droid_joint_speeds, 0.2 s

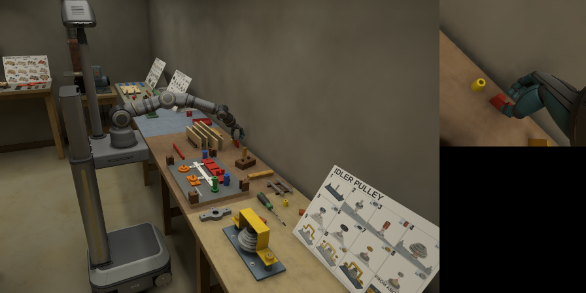R joints 0 69 -33 45 54 40 -36, 705 -112 55, 0 1 -100, 100 -1 0, 27, tips 13 19 105, 18 59 105, 4 59 106. Torso joints 583. Base. Camera -92 -1558 765, 39 82 -42, 91 -42 2

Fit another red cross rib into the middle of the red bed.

[-0.01, 0.08, -0.02, 0.02, 0.12, -0.07, -0.09, 0.66, 0.000, 0.000, 0.000, 0.000, 0.000, 0.000, 0.000, 0.000, 0.000, 0.000, 0.000, 0.000, 0.00]
